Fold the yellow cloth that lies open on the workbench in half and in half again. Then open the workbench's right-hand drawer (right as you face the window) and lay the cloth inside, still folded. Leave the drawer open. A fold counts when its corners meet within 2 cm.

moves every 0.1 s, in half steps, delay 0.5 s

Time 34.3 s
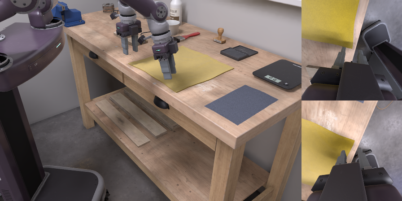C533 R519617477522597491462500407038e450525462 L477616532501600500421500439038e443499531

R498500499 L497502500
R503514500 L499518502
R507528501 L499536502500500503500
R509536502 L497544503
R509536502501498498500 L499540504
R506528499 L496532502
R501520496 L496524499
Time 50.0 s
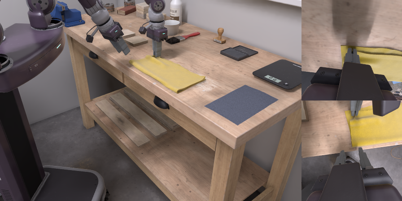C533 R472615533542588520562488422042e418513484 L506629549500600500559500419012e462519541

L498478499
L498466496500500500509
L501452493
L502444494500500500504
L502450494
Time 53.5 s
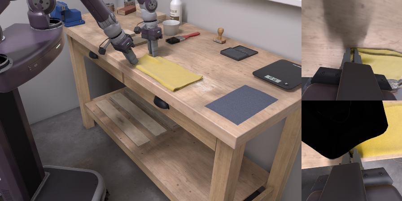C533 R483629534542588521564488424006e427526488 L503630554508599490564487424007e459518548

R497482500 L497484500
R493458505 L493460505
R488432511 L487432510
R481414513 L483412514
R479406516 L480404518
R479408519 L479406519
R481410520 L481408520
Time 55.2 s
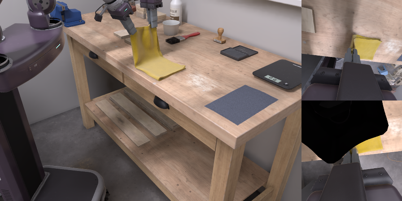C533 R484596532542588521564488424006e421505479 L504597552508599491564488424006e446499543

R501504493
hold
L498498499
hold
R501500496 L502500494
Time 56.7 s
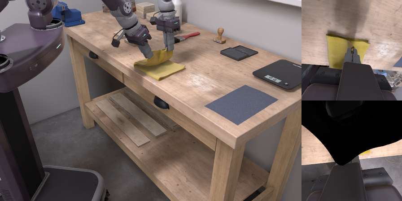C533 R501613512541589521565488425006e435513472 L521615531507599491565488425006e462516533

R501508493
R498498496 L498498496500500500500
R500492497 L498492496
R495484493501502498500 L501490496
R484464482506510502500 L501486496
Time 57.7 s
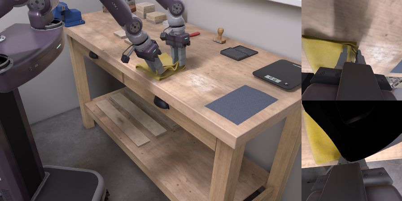C533 R509623501541588522565488425028e443520468 L529625520508599491565488425028e469528527

R483494483521530497500 L495474503
R478496482523528498505 L489476507
R478500482521528499500 L487478510
R477502484520530498504 L485482511500500500503
R477506484520530498500 L483484514
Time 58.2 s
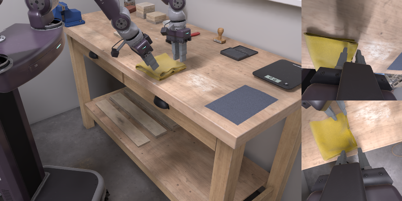C533 R503615496546586524546500411037e436512463 L530620519508599491565488425028e467525527

R480506484520528498503 L481488513
R481506485518526497500 L481490510
R481506485517524498500 L481492510501500498504
R486506486519520495500e486508491 L481492510
R485508490524516493500e500498497 L480494509500500500500e499490502
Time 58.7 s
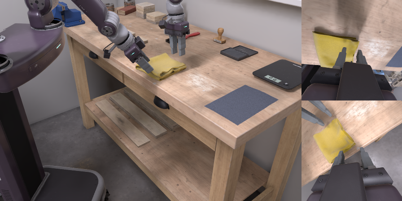C533 R499614492556579526520518404050e422519456 L528614522508599491565488425034e465520528

R483510496529516493500e504500498 L478496508500500500504e491488505
R480512496532518493500e504506498 L475496508498500499500e486486504
R481510495532518493500e506510499 L475494508498500499503e488484505
R481514492530516491500e512514505 L474496507e488486505
R482516490530518491500e515518507 L476496507498500499503e489486507
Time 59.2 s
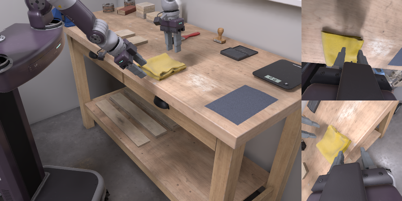C533 R495616488564573525498534406053e413525452 L523612525509599491565487425038e462515530

R484518492530518491500 L474498507
R485518493530518491500 L474498507498500499503
R488518493530518491500 L474498507
R489520491530516491500 L475498505
R489524491530514491500 L475498505
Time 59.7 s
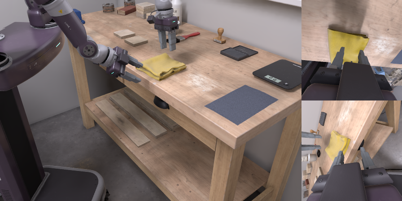C533 R490619487573559534488560421053e415526452 L517611527509599490565486425045e458511531

R492532491529506496500e535550505 L475498505498500499505
R492546494528492500500e552558491 L474498507e489496504
R495556496529482503500e560570474 L474498507500500500503e489490507
R500562497529478503500e559580463 L475498505500500500500e493488505
R503564497529476503500e548588454 L475500505498500499503e497492503
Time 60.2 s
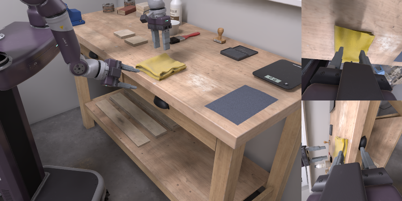C533 R487625485583543536482581444053e419534455 L511611529510599489565485425051e455507533

R503564497529476506500 L475498505
R501556496526478506500 L475498505
R499546494520482504500 L479498503
R501532496512488502500 L486498504
R500514497504496501500 L493498502
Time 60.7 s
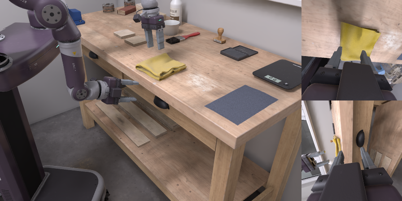C533 R486638484580532552485593467053e432551452 L504611531511599488565483426059e451504534

hold
hold
hold
hold
hold
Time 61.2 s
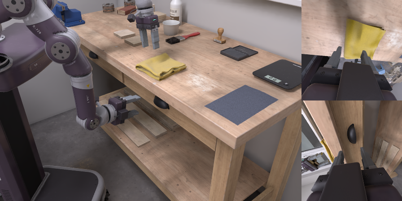C533 R487652483568521570486598485053e438572442 L499611533512598487565482426062e449501535

R500498500
hold
R500498500
hold
hold
R502500501 L498502499498498499500
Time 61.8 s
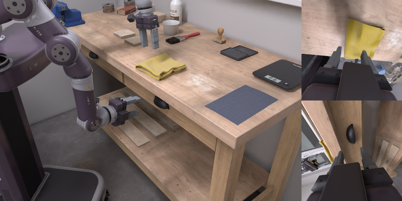C533 R487652483568521570485598485053e438572441 L499611533512598487565483426062e449501535

R521506515 L497524500
R544512531 L497548503500498500500
R559518541 L501558506500496500500
R565520543500500500500 L500558503
R563520549 L499546502500498500500
R556516551 L498532499
R539510540 L497518497
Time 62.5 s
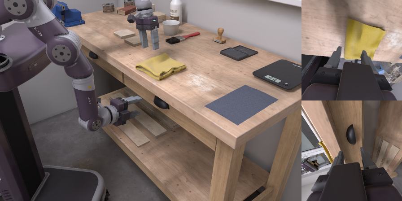C533 R490653485568521570486598485053e438573443 L499614533512598487565482426062e450503536

R524506525 L498508499
R511502512 L500502497
R503500505 L498502496
L498504499
R502500504 L500504500
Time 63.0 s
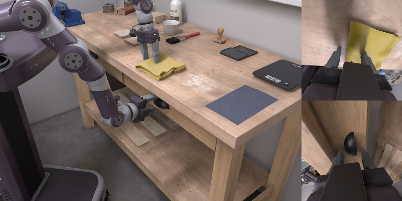C533 R507658498567520571486598485053e441583450 L499628534512598487567482428062e457512537

hold
R502498504499498502487 L498500499500500500487
R500498503 L502500494
R500500503499500502484 L508500491500500500480
R499500502 L509500489
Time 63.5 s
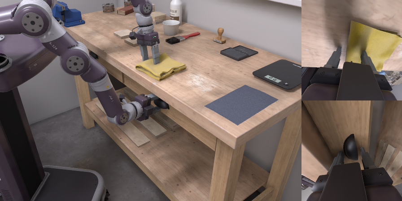C533 R510659501568520571486598486054e442586452 L499629533512598487567482428062e458513537

R499496502498500499490 L507498488500500500490
R499496502498498499490 L509498486500500500490
R500496503498498499490 L509500489500500500490
L509500489500500500490
L507500488500500500491
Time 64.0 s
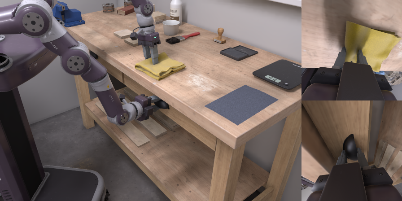C533 R510660501568520571485598486034e442586452 L501629532512598487567482428034e458514536

L505500491500500500491
L501502496500500500493
L500502500500500500493
L500502500500500500494
hold
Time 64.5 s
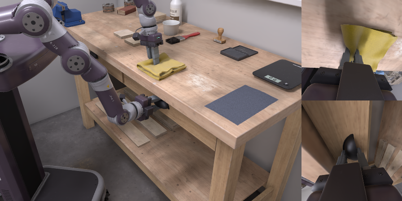C533 R510660501568521571485598486034e442586452 L503629530512598487567482428017e459514534

hold
R496498499
R491498495
R480498486
R469498477
R457498470498500499500
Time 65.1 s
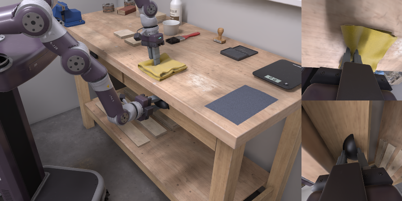C533 R510660501567521571484598487034e442586452 L504629529512598487567482428012e459515534

R448498463
R442498457
R442498457
R436498452
R429498447501498498500
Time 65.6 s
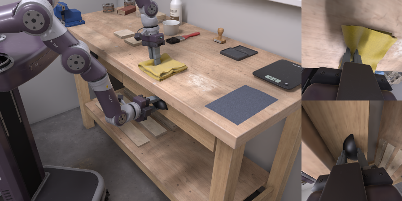C533 R507660499568521571484598487034e442585452 L505629529511598486567482428012e459514534

R425498446
R425498446500500497500
R428498446
R428498446
R428498446
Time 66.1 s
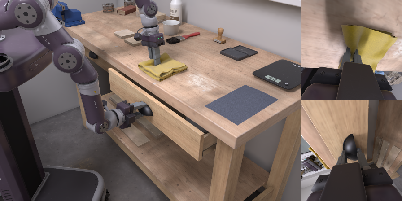C533 R491660487568521571483598487034e439580445 L504629529512598486567482428012e459514534

R426498445
R426498445
R428498446
R428498446500502500500
R431498449
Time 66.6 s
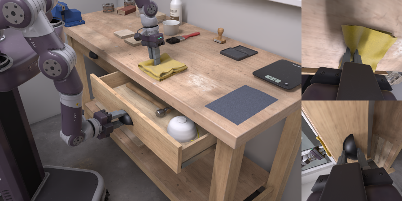C533 R471660473567521571483598487033e435579433 L504629529512598486567482428012e459514534

R442498457
R457498467
R471496479501502498500
R479496485
R485496490
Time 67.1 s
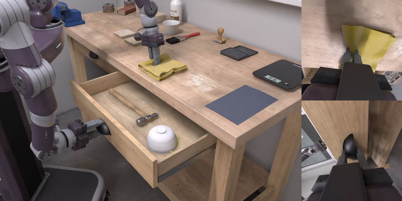C533 R451660458566521572483598487033e424581411 L504629529512598486567482428012e459514534

R489496494501500498528
hold
R497498497
hold
hold
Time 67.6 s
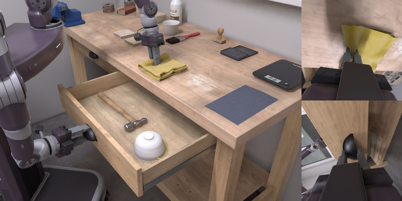C533 R441660451567521572483598487033e411581397 L504629529512598487567482428012e460515534

R494498498
R489498491
R486498483
R483498476
R486498473
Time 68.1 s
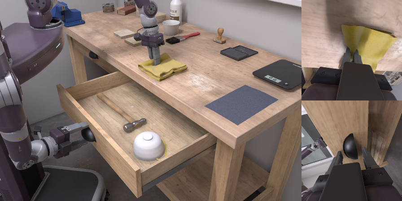C533 R440660450567520572484598488061e409581396 L504629529512598487567482428012e460515534

R492500475
R496500486
hold
R498498499
hold
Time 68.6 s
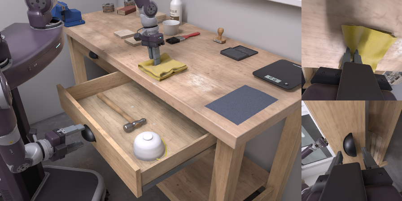C533 R437660446567520572484598488061e405581392 L504629529512598487567482428012e460515534

L498498499
L501480496
L505456491
L511430486
L514414480
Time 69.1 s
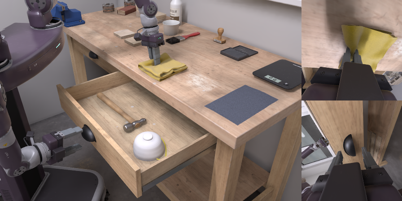C533 R437660443567520572484598488061e402581390 L504629529512598487567482428012e460515534

L516406477
L517406476
L520406472
L518408471
L511412465
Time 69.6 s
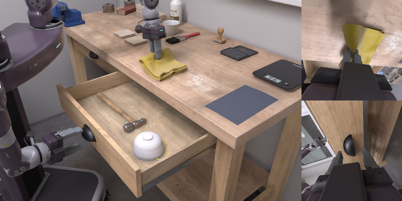C533 R437660443567520572484598488061e402581390 L506618526512598487567482428012e456509532

L497420453500502500500
L472444443505504504500
L448472434508506506500
L435492431508508506500
L431500433506508508500
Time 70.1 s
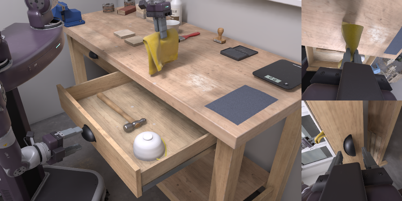C533 R437660443567520572484598488061e402581390 L511593518512598487567482428012e448499528

L430502434506508508500
L428504433506508508500
L427510435508508509500
L431520439508508509500
L445546450
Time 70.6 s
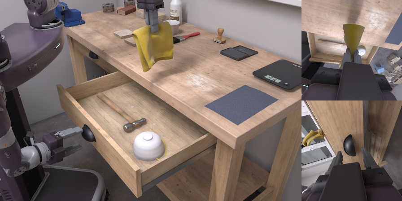C533 R437660443567520572484598488061e402581390 L500584502508599492564489424012e439492521

L458570463502504504500
L472586480
L482590490
L488576495
L491552498
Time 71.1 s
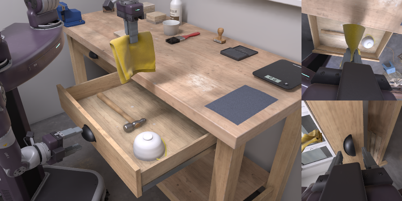C533 R437660443567520572484598488061e402581390 L483587484501600500560499420012e432490512

L494526501
hold
hold
hold
hold
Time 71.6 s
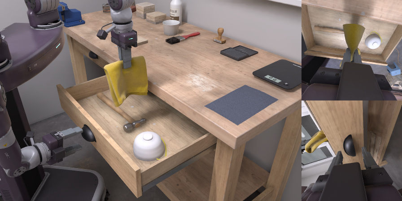C533 R437660443567520572484598488061e402581390 L477608480500600500559501419012e438498503

hold
L498498506
hold
hold
hold
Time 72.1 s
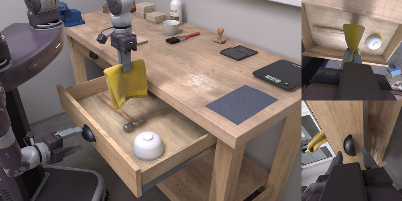C533 R437660443567520572484598488061e402581390 L477611479500600500559500419012e440500502

L497518503
L499538504
L500554503
L500564503
L496570505
